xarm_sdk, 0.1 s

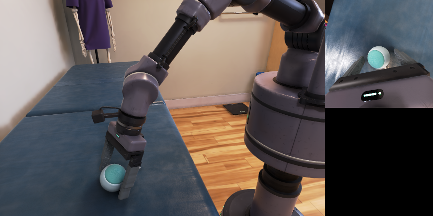R 373 563 31, 16 33 -93, 95 -29 6, 104. Camera 34 811 425, 52 -74 -43, -82 -57 -2
arm.set_servo_cartesian([373.4, 563.0, 30.5, 176.0, -21.4, 74.6])
arm.set_gripper_position(800)

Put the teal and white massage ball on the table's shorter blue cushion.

arm.set_servo_cartesian([369.2, 554.0, 56.5, 176.0, -21.5, 74.6])
